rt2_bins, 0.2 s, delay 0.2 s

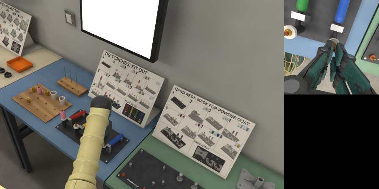R 550 -519 115, 0 0 -100, 0 -100 0, 7. Base. Camera 21 -1010 1026, 66 39 -64, 57 -81 10

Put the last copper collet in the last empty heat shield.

0 128 127 127 128 128 128 254 128 128 128
